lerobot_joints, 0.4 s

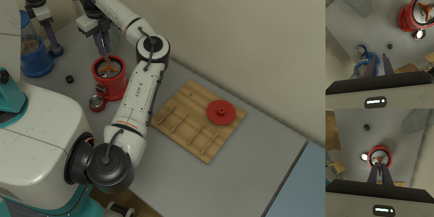R joints 96 0 -85 61 -87 97 -3, 517 30 218, 0 0 -100, 90 -43 0, 15. L joints 93 43 -87 81 -89 96 -3, 537 271 186, 0 0 -100, -65 -76 0, 22. Torso joints 356. Base. Camera -147 -428 996, 53 19 -83, 33 -94 0
{"right_j1.pos": 96.5, "right_j2.pos": 0.4, "right_j3.pos": -85.1, "right_j4.pos": 61.5, "right_j5.pos": -86.5, "right_j6.pos": 97.3, "right_j7.pos": -2.8, "right_grip.pos": 12, "left_j1.pos": 93.3, "left_j2.pos": 43.1, "left_j3.pos": -87.0, "left_j4.pos": 81.1, "left_j5.pos": -88.7, "left_j6.pos": 95.6, "left_j7.pos": -2.7, "left_grip.pos": 17, "t1.pos": 356.1, "forward.pos": 0.0, "left.pos": 0.0, "turn_left.pos": 0.0}

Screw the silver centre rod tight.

{"right_j1.pos": 95.1, "right_j2.pos": 0.1, "right_j3.pos": -84.0, "right_j4.pos": 61.6, "right_j5.pos": -88.7, "right_j6.pos": 98.0, "right_j7.pos": 47.5, "right_grip.pos": 7, "left_j1.pos": 92.7, "left_j2.pos": 43.2, "left_j3.pos": -87.2, "left_j4.pos": 81.3, "left_j5.pos": -89.0, "left_j6.pos": 94.9, "left_j7.pos": -2.6, "left_grip.pos": 17, "t1.pos": 362.6, "forward.pos": 0.0, "left.pos": 0.0, "turn_left.pos": 0.0}
